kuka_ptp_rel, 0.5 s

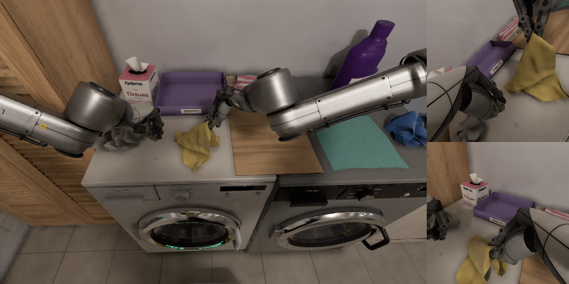R joints 90 55 -104 127 28 -40 126, 572 9 133, -9 48 -87, 99 17 0, 0, tips 17 42 135, 26 53 135, 6 53 136, -11 51 132. L joints 103 69 -130 136 21 -43 106, 545 178 97, 2 -2 -100, -95 33 -2, 0, tips 19 -51 132, 26 -61 136, 6 -54 134, -11 -54 132. Torso joints 705. Base. Head 0 49. Camera 129 2 551, 66 0 -75, 0 -100 0

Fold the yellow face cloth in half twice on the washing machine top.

R: PTP_REL {A1 0.12, A2 0.08, A3 0.01, A4 0.39, A5 -0.17, A6 -0.32, A7 0.21}
L: PTP_REL {A1 0.21, A2 0.09, A3 -0.20, A4 0.42, A5 -0.37, A6 -0.41, A7 0.12}
L: SET_thumb({thumb_x 2.5, thumb_y -22.5, thumb_z -9.6})
L: SET_index({index_x -3.0, index_y 13.0, index_z -5.4})
L: SET_middle({middle_x -1.1, middle_y 6.8, middle_z -3.1})
L: SET_ring({ring_x 0.0, ring_y -1.7, ring_z -0.5})
SET_base({forward -0.1, left 0.1, turn_left 0.02})
